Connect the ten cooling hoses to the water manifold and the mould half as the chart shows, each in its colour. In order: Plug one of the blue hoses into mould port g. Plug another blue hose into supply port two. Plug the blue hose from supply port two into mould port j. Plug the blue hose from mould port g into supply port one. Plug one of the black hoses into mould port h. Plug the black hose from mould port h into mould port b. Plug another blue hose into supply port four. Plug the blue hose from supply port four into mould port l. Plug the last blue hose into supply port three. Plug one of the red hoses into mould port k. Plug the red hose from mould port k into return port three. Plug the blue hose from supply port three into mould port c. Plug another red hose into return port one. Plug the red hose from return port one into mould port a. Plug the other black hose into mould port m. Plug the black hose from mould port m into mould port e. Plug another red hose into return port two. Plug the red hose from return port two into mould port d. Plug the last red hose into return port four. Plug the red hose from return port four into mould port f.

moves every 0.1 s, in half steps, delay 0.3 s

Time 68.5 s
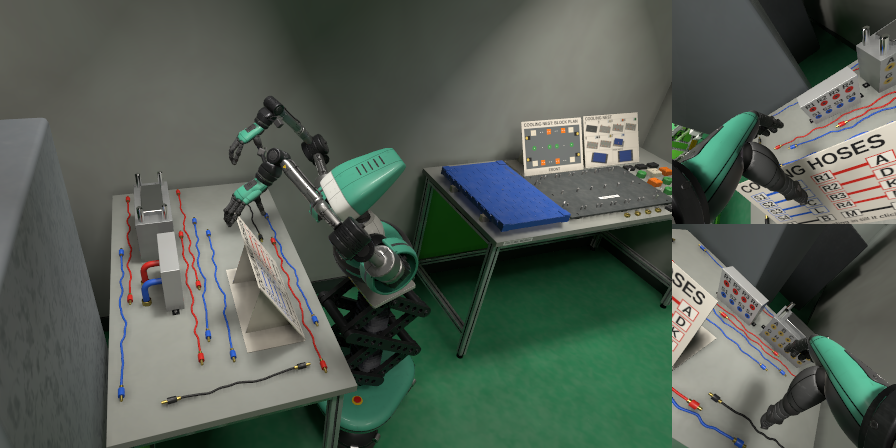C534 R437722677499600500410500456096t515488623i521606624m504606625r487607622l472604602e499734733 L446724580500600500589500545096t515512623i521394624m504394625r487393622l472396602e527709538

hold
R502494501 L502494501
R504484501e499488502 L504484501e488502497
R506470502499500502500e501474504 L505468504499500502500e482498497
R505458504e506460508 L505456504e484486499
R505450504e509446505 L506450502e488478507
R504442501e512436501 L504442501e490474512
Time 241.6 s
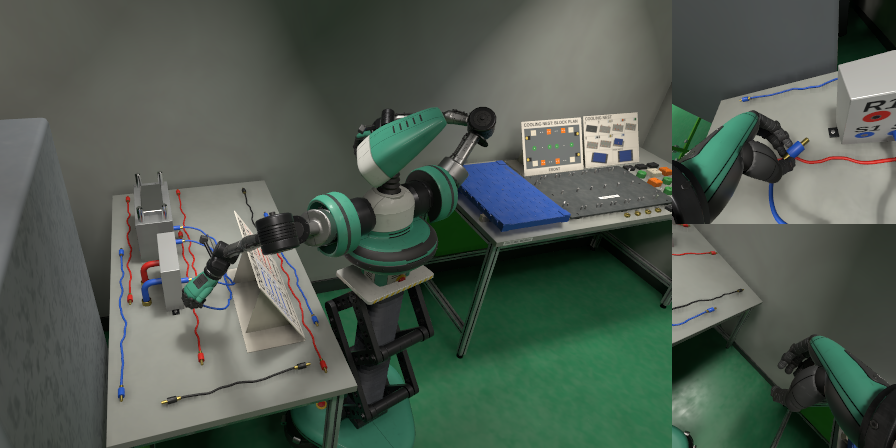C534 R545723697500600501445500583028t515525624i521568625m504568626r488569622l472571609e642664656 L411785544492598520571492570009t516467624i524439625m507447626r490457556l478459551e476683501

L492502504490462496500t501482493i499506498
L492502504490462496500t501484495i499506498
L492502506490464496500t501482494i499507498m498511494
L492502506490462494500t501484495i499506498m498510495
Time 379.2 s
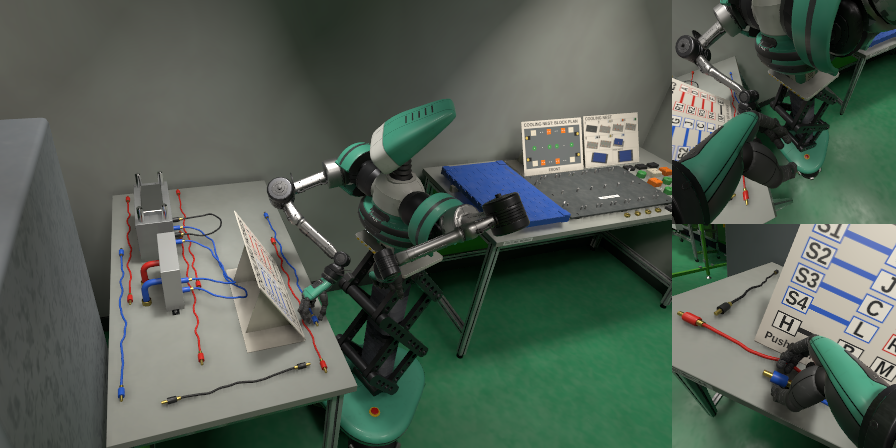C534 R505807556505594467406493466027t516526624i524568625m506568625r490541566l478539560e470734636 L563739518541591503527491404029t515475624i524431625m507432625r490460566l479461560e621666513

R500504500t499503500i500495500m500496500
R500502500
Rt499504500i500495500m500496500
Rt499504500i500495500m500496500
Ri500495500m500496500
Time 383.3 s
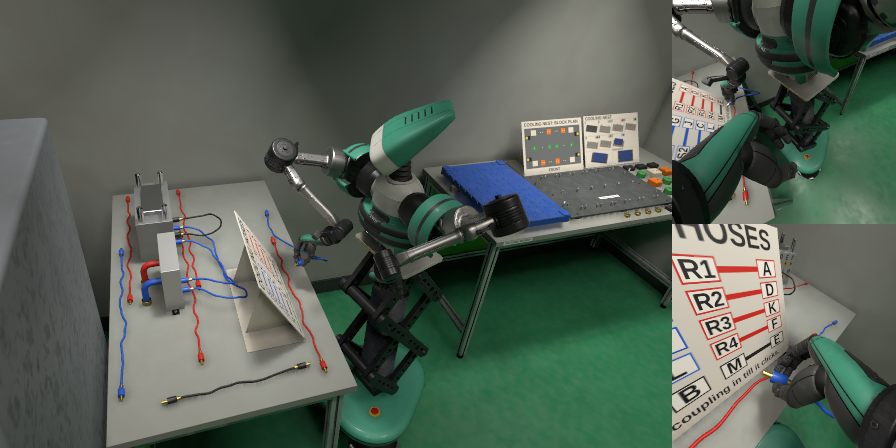C534 R490783608470594485441494580013t515531624i524559625m506560625r489543556l478542551e469696638 L563739518541591503527491404029t515475624i524431625m507432625r490460566l479461560e621666513

R479496563500542500500
R479498563502542500500
R481498561502540500500i499492497
R481498561500540500500
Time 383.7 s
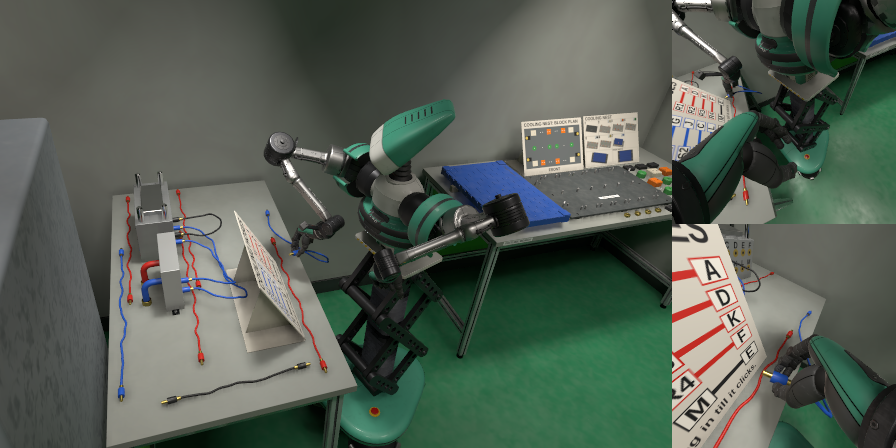C534 R486783620467594493463494593013t515531624i524559626m506560625r489543556l478542551e467696651 L563739518541591503527491404029t515475624i524431625m507432625r490460566l479461560e621667513

R481498561500540500500
R481498563500540500500e509516583
R479498563500542500500
R479498563500542502500
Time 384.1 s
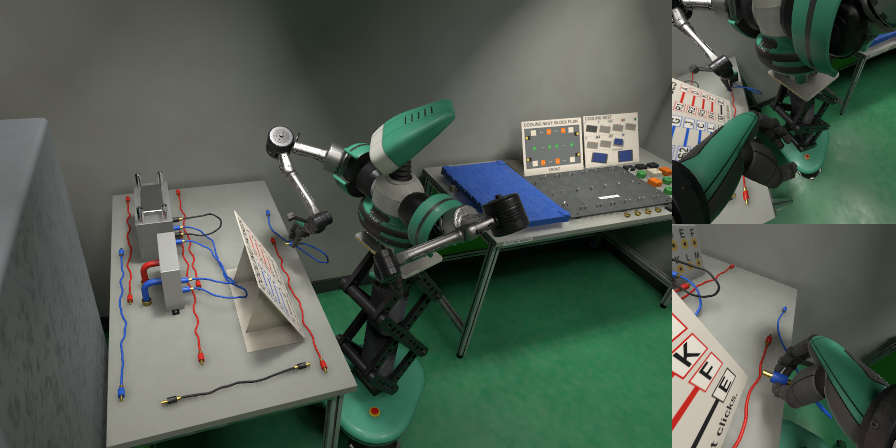C534 R482783633467594502491495599013t515531624i524559626m506560625r489543556l478542551e467697666 L563739518541591503527491404029t515475624i524431625m507432625r490460566l479461560e621667513

R481500561502540502500
R480496559502540500500
R482496554500540500500e533528581
R483496548500540500500e534542573
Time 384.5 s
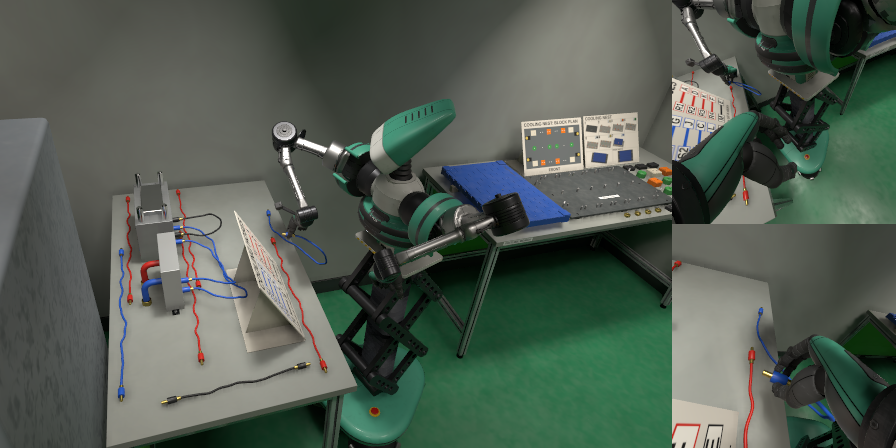C534 R478783646469594512520495598013t515531624i524559626m506560625r489543556l478542551e471701684 L563739518541591503527491404029t515475624i524431625m507432625r490460566l479461560e621666513

R485494546500540502500e535542562
R485494544502540502500e538538554
R484492540500540502500e531522545
R487494532500532500500e521506530
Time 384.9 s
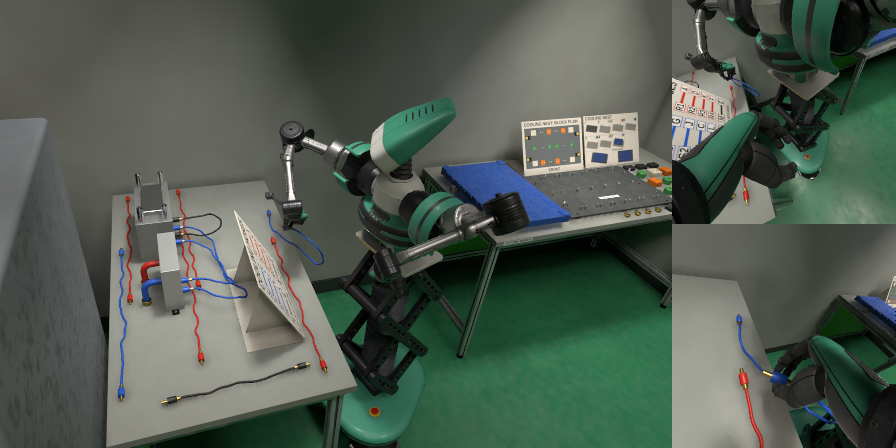C534 R475782657474595520547495588013t515531624i524559626m506560625r489543556l478542551e479708699 L563739518541591503527491404029t515475624i524431625m507432625r490460566l479461560e621666513

R490496521500524500500e514500517
R495496513e505500508
R498498504502504502500
hold
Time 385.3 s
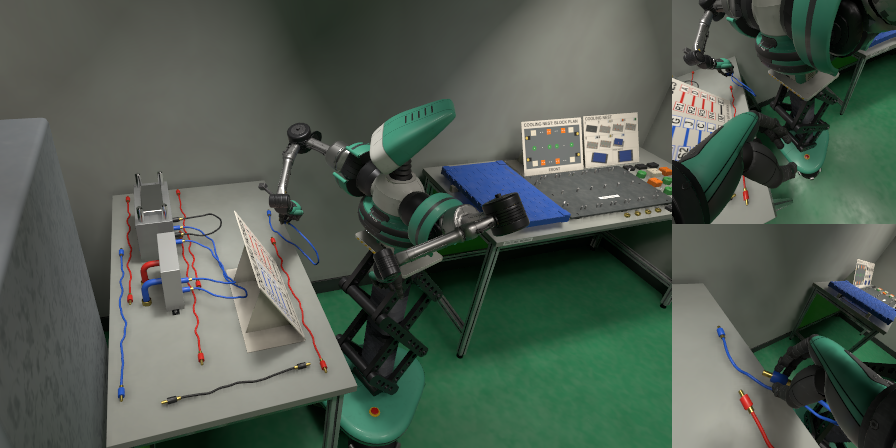C534 R472781664479595525567495574013t515531624i524559626m506560625r489543556l478542551e484711706 L563739518541591503527491404029t515475624i524431625m507432625r490460566l479461560e621666513

hold
hold
hold
R502500500 B500499500
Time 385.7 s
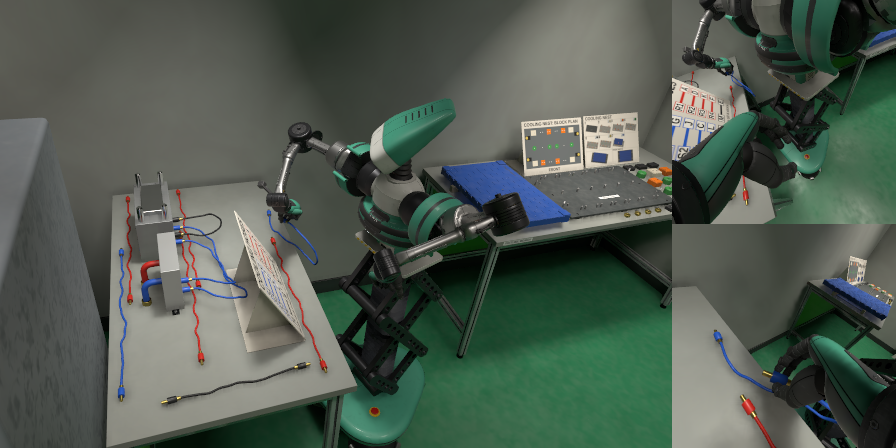C534 R472780665479594526568495573013t515531624i524559626m506560625r489543556l478542551e484711706 L563739518541591503527491404029t515475624i524431625m507432625r490460566l479461560e621666513

R504500498 B500498501
R506500497t501514496 B500497502
R506500497500502500500 B500496502
R508498495 B499495502
R508498495 B499494503
R510500495500502500500 B499493504
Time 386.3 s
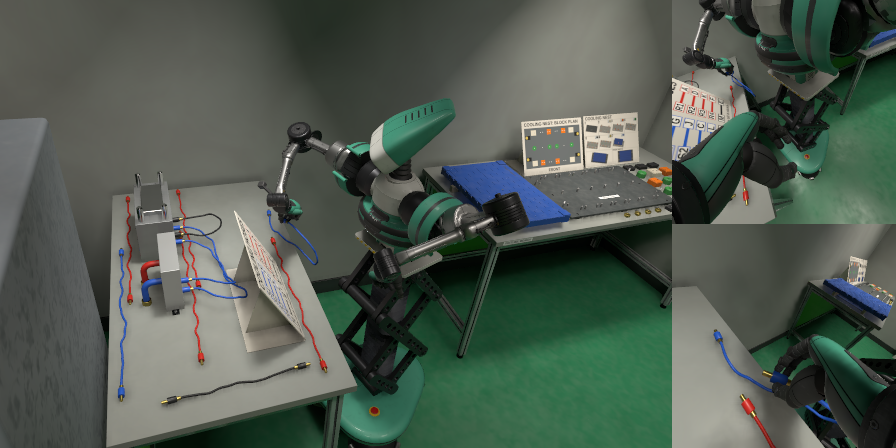C534 R472781664479594526568495573013t515531624i524559626m506560625r489543556l478542551e483711707 L563739519541591503527491404029t515475624i524431625m507432625r490460566l479461560e621666514

R511500493 B499492504
R511500491498502498500 B499491505
R513500491498502498500 B499490505
R513500491500502500500 B499489506
